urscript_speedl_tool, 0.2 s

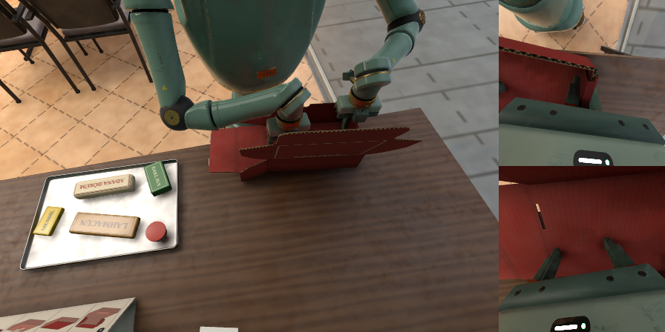R 78 667 451, 0 100 -1, 98 0 18, 80. L 275 656 513, 0 100 3, 100 0 3, 10. Base. Camera 1482, -4 86 50, 100 5 0

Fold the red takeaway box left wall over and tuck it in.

speedl(in_tool([0.000, 0.000, 0.000, 0.00, 0.00, 0.00]), a=5) # right
rq_move(68) # right
speedl(in_tool([-0.005, 0.000, 0.025, 0.01, 0.09, 0.00]), a=5) # left
rq_move(234) # left
set_base([0.000, 0.000, 0.00])
